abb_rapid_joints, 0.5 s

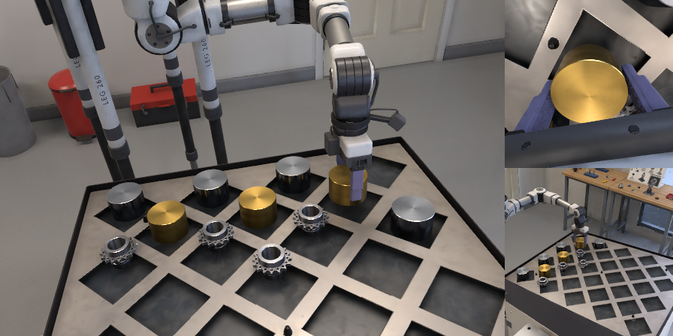R joints -67 93 89 101 88 83 81, 755 138 56, 11 -5 -99, 90 -41 12, 75. Torso joints 678. Base. Camera 1230 -342 676, -66 37 -65, 55 83 -8
MoveAbsJ [-67.4,93.1,89.3,101.0,88.1,83.3,81.0], vmax, fine, tool0;
g_MoveTo 74.9;
Set_torso [677.8];
Set_base [0.0,0.0,0.0];

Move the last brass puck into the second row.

MoveAbsJ [-67.4,91.6,90.5,101.3,89.8,82.1,80.6], vmax, fine, tool0;
g_MoveTo 64.9;
Set_torso [679.7];
